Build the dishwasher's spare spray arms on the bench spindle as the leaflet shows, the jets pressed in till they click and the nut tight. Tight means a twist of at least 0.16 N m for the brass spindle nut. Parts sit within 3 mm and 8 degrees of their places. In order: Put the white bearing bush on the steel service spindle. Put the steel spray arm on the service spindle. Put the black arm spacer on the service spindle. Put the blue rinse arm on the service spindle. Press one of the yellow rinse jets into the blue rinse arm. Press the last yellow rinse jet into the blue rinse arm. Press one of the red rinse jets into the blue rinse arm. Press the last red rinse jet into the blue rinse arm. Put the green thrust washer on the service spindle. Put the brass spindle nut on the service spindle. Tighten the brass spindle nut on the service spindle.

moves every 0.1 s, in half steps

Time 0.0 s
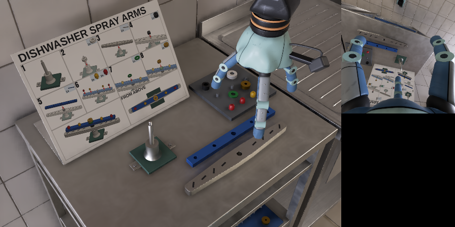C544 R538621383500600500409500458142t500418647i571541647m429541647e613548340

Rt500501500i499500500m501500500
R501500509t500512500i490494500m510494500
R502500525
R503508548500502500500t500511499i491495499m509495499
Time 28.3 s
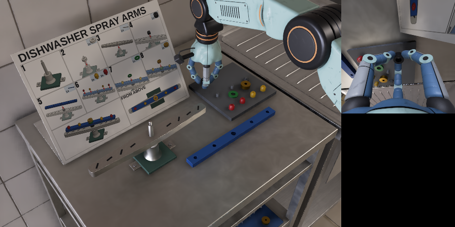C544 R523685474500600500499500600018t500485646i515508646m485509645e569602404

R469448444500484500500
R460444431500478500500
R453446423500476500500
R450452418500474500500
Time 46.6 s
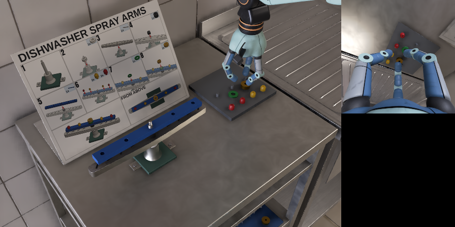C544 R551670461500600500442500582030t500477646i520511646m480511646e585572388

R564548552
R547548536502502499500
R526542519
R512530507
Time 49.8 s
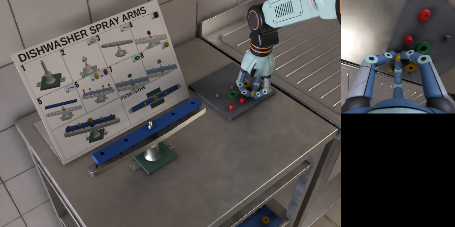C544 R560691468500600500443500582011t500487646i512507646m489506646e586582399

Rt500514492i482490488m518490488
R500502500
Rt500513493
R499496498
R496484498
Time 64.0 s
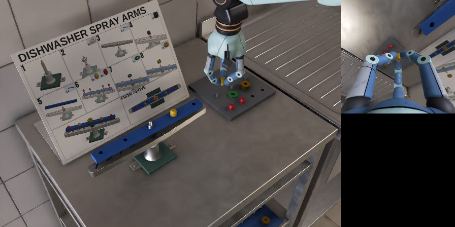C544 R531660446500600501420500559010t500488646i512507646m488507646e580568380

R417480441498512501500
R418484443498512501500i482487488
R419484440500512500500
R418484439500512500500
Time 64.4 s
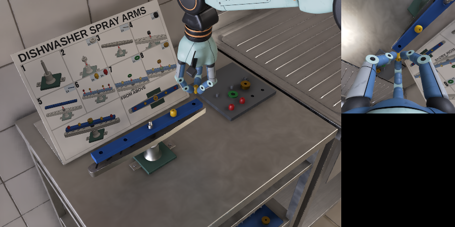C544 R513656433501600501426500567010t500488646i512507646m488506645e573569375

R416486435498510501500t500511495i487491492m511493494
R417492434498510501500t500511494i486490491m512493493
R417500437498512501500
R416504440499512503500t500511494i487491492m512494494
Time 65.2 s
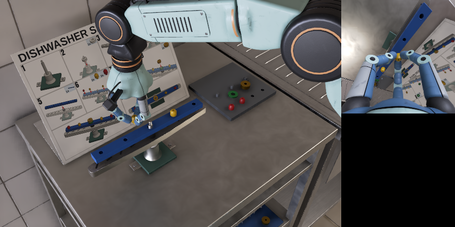C544 R477656406501600500437500578010t500488646i512506646m488506646e553579368

R469528477501504502500t500511495i487491492m512494494
R488524489501502502500t500511494
R498514497
R500506500
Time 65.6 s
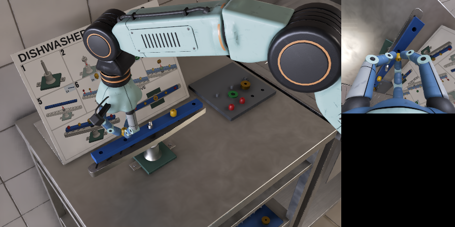C544 R472661403500600500439500579011t500488646i512506646m488506646e550582367

hold
hold
hold
R504510502
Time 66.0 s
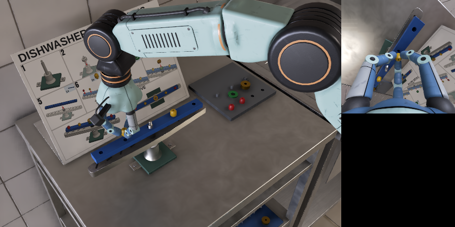C544 R472662403500600500438500579011t500488646i512506646m488506646e550582367

R507520503503500498500
R502522499509500492500
R493518493514500484500
R490514492510500486500
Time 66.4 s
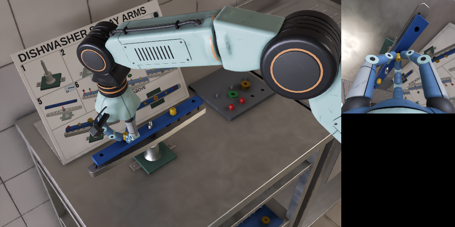C544 R472666403508599507438499579011t500488646i512506646m488506646e547585366

R491510494506500491500t500512494i486490491m512493493
R496506498
R496506498t500513493i484489490m515492492
Rt500515492i482489488m516491490
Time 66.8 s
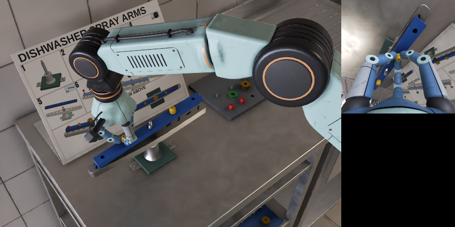C544 R472667402510599509439499579010t500488646i512506646m488506646e544587365

R497504499i481488487m517490489
hold
Rm517491490
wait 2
R499512498
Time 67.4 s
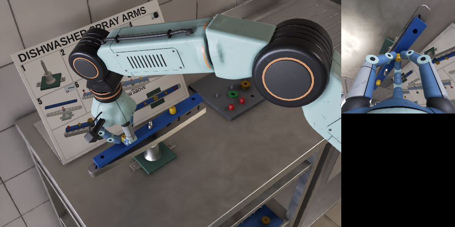C544 R472667402510599509439499579010t500488646i512506646m488506646e544588365

R500520500
R500524500
R500528500
R500522500
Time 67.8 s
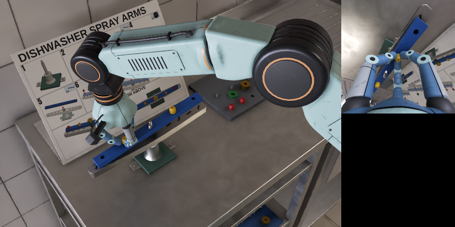C544 R472669403510599509439498579010t500488646i511506645m488506645e544588366

Ri482490489m519490489
R500514500
R500504500497500502500
R501496502492498510500
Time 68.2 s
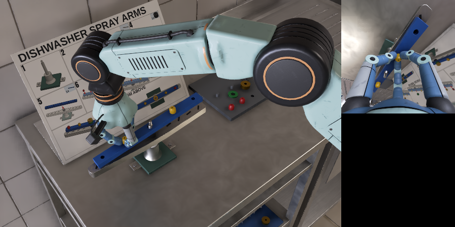C544 R472669402509599508439499579010t500488646i511506645m488506645e545587366

R506490501486498516500
R507488503486498516500
R505490504491498513500
R501498502
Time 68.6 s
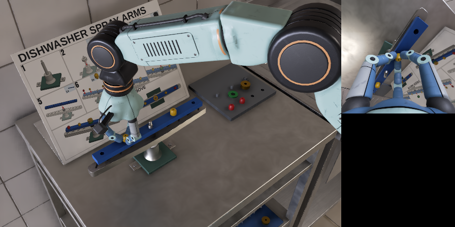C544 R473667403498600500437499578010t500488646i512506646m488506645e550582367

R499502498501500497500
hold
Ri481489487
R500500500502500499500
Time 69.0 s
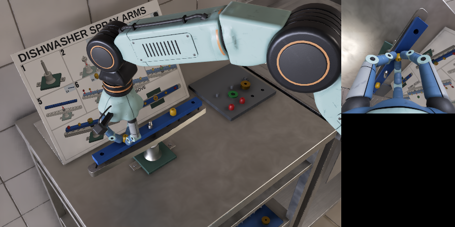C544 R472667403500600501437499578010t500488646i512506646m488506645e549583367

hold
hold
hold
Rt500508497i490494495m510495495
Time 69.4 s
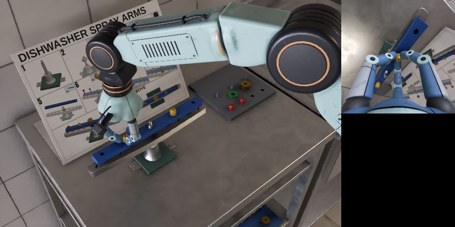C544 R472667403500600502437499578010t500488646i512506646m488506645e549583367

Rt500501500i499500500m501500500
R498500501t500498500i502501500m498501500
Rt500496500i503502500m497502500
R500500500t500491499i507504499m493504499
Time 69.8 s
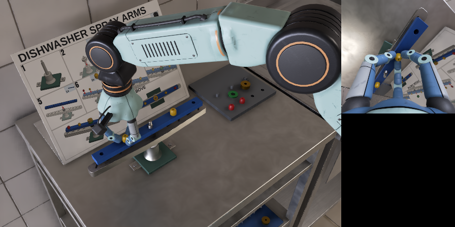C544 R472667403500600501437499578015t500485647i514508646m486507646e549583367

Rt500490500i508505500m492506500
Rt500493500i505503501m495504501
hold
hold
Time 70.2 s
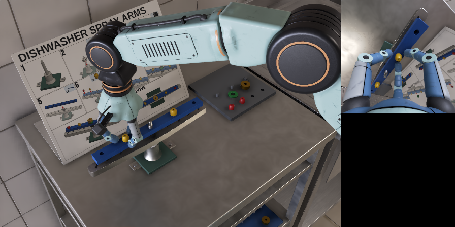C544 R472667403500600501437499578031t500476646i520512647m479512646e549583367

R500498500
R502492499
R503480498
R510470501500498500500
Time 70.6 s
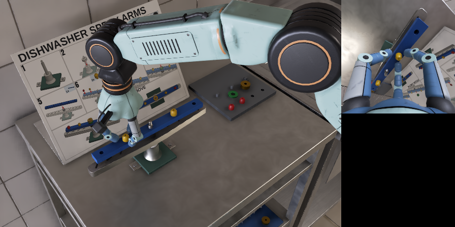C544 R473665403500600502437499578031t500476646i520511647m479512647e550582367

R520466501500496500500
R538466504500492500500
R565464508500486500500
R584470515499482498500
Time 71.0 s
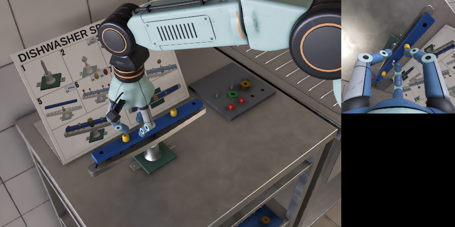C544 R481657404499600502432498574031t500476646i520511647m479512647e558574366

R594482525499480498500
R594494535499478498500
R594502542499476498500
R591508549499476498500
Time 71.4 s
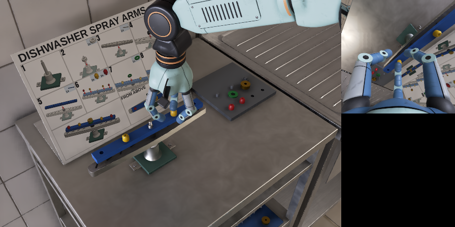C544 R502655411499600501421499561031t500476646i520511647m479512647e572564366

R589512557499476498500
R584516560499476498500
R579518561501476497500
R574516564502476499500
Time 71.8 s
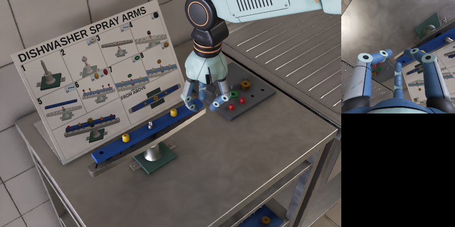C544 R521658423500600500411500546031t500476646i520511647m479512647e580562369

R571518571500476500500
R566524577500476500500
R561532580502476499500
R550542577501478497500
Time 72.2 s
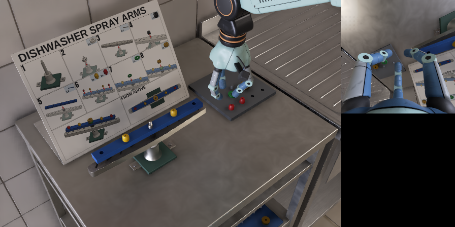C544 R536664440499600500404499528031t500476646i520511647m479512647e583565376

R538550573501480497500
R525556560502482499500
R513560542503486501500
R503550524502490499500
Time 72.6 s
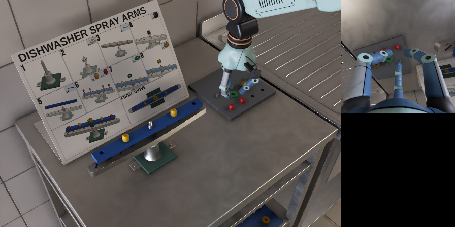C544 R542676453500600500401500515031t500476646i520511647m479512647e581573387

R501534509500492500500
R499520503
R500508500
hold
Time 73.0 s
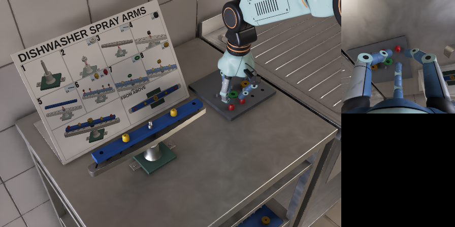C544 R542681454500600499401500511031t500476646i520511647m479512647e580575390

hold
hold
hold
R500514500
R502528499
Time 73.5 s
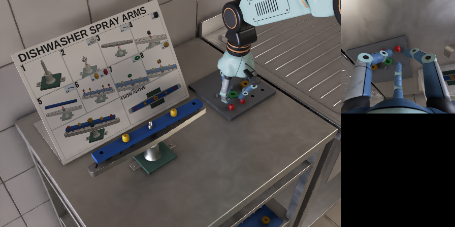C544 R542682454500600500401500512031t500476646i520511647m479512647e580576390

R501538497
R501540497
R502534499
R503522501
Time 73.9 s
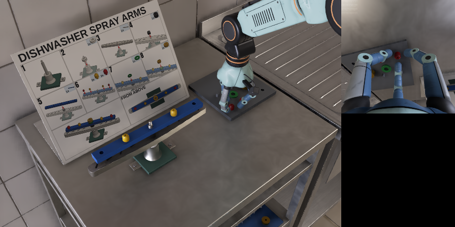C544 R542690454500600500401500512031t500476646i520511647m479512647e579579392

R503512501
hold
R500504500502500499500
hold
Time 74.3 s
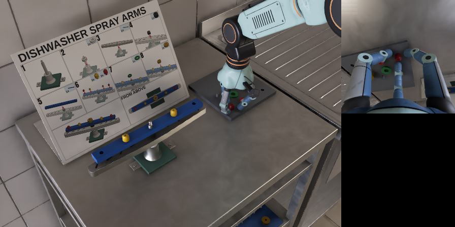C544 R542691454500600500401500512031t500476646i520511647m480512647e579579392

hold
Rt500505500i495498500m504498500
hold
R501506502m504498500
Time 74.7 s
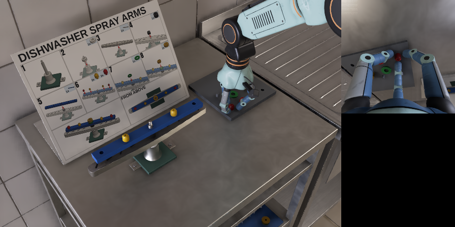C544 R542691454500600500401500512024t500480646i517510647m482510647e579579392

Rt500505500i496498500m504497500
Ri496498500m504497500
Rt500504500i496498500m504497500
Rt500505500i496498500m504498500
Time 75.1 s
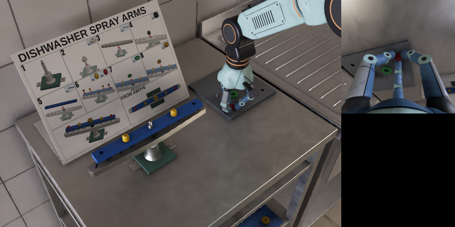C544 R542691454500600501401500512015t500485646i513508646m486508646e579579392

Ri496498500m504498500
Rt500502499i497498499m503498499
Rt500507496i490494494m511494494
Rt500513492i483490488m518490488
R502504499t500515491i481489487m519489487
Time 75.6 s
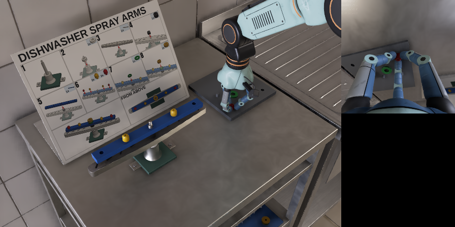C544 R542691454500600501401500512010t500487646i511507646m488507646e579579392

R501494497t500514492
R501480497
R498468497500504500500
R492460495500508500500
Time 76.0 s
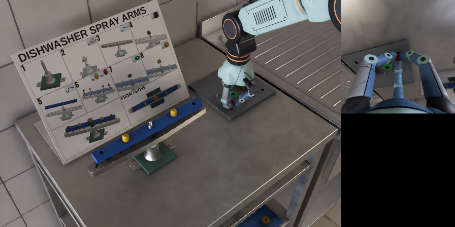C544 R542686453500600501401500514010t500487645i511507645m489507646e579577391

R487448491500518500500
R484436489500526500500
R478432484498532501500
R470438479498534501500
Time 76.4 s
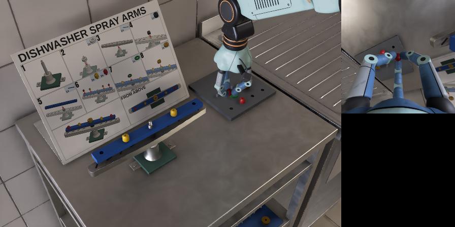C544 R538673450500600500406500534010t500487645i511507645m489507646e580572386

R462446474500536500500
R456452469500536500500
R450458463499536498500
R446464464500534500500
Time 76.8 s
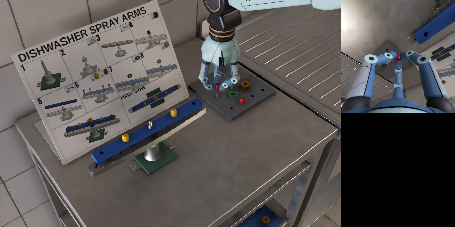C544 R528662443500600501418500558010t500487645i511507645m489507646e579569380

R440474465498534501500
R441486464498534501500
R445496466500530500500
R454506470500522500500
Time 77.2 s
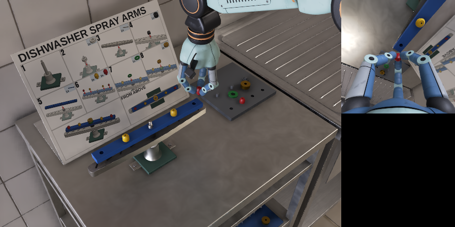C544 R515660436501600501434500575010t500487645i511507645m489507646e574569377

R472512482498514501500
R488514493498508501500
R497508499501504502500
hold
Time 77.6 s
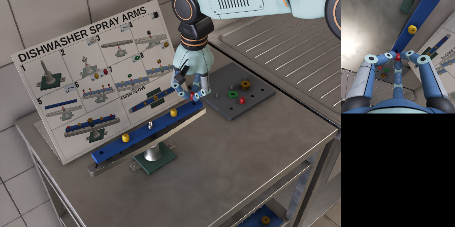C544 R513662434500600501439500579010t500487645i511507645m489507646e572571377

R500500500
hold
hold
hold
R500510496
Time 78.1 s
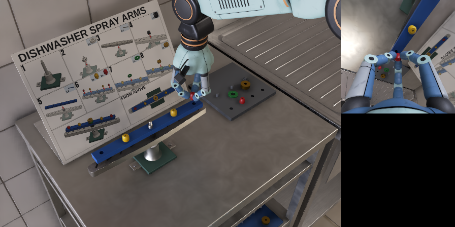C544 R512662434500600501439499579010t500487645i511507645m489507646e572570377

R501520490498500501500
R503530493492500510500
R508532502486500519500
R509524506488500515500
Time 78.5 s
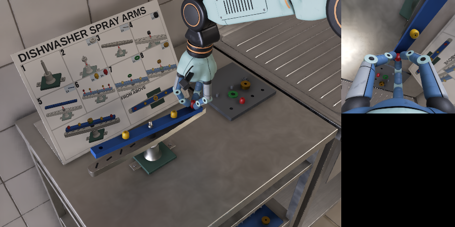C544 R513668433492599494439500579010t500487645i511507645m489507646e573571379

R509510506
R504506502
R503506501
hold
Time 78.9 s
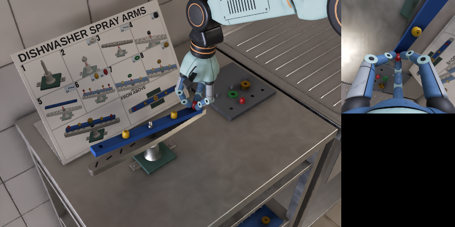C544 R514669434490599493439500579010t500487645i511507645m489507645e574571380

R501502502
hold
hold
R500510500
R500520500t500514493i483489489
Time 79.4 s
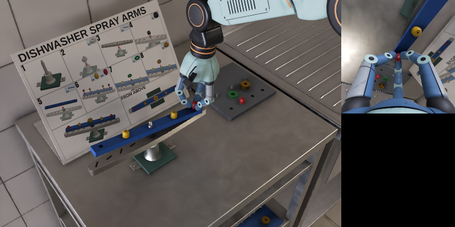C544 R514670434490599493439500579010t500487645i511507645m489507645e574571380

R500524500500500500500
R500524500
R500520500
R501514502
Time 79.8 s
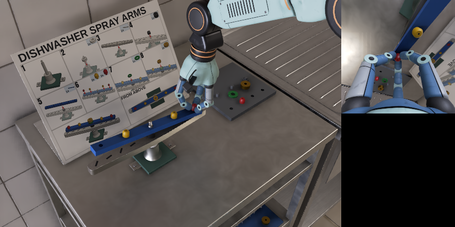C544 R514672434489599493439499579010t500486646i511506645m489506645e573572381

R501508502
R498502501501500497500
R496492500505498492500
R494482502510496486500
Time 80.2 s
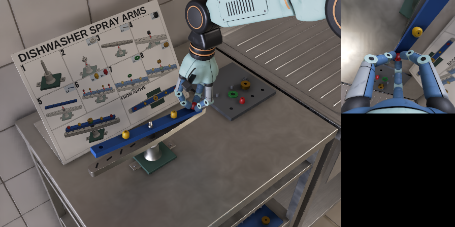C544 R514670434492600494438500579010t500486646i511506645m489506645e573572380

R493476500512496485500
R493480497510498486500
R497490499505498492500
R498498501500498500500
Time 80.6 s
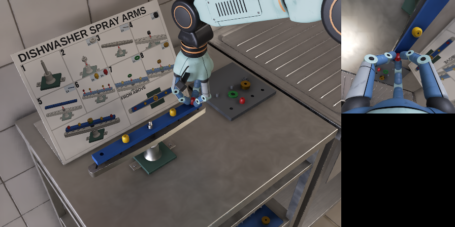C544 R513666434501600501437500577010t500486646i511506645m489506645e571572378

hold
R500502500
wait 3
Rt500507497i490495495m509495495
R500498500t500501500i499500500m501500500
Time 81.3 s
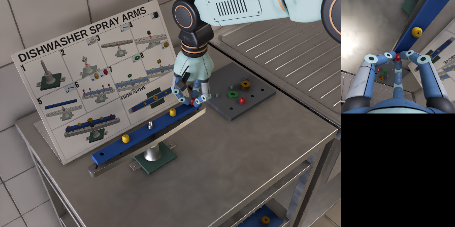C544 R513667434500600500436500577010t500486646i511506645m489507645e571572378

Rt500498500i502501500m498501500
Rt500496500i504502500m497502500
Rt500492500i507504500m494503500
Rt500492500i507504500m493504500
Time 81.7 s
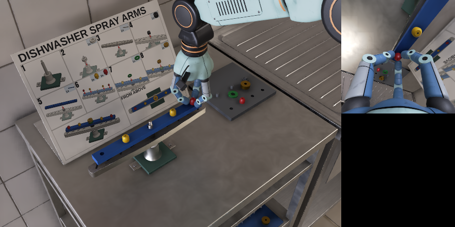C544 R513666434500600500436500577019t500482646i515508646m486509646e571572378

Rt500495500i505503501m494503501
hold
hold
R501500502
